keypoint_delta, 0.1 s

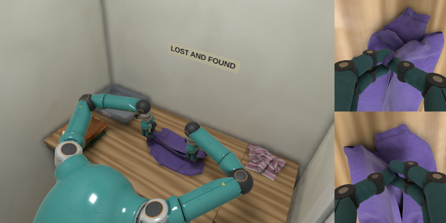R 175 994 880, 15 97 21, -56 26 -79, 0, tips 0 -3 141, 12 7 144, -12 7 145. L -51 994 1033, 15 97 21, 56 -26 79, 0, tips 0 5 142, 12 -6 144, -12 -8 146. Base. Camera 1885, 2 63 78, 100 -4 0

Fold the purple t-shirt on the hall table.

R500498501501500500501500501t500519488i500482491m500481490 L501498501502499504497501497t500486492i500513494m500516493
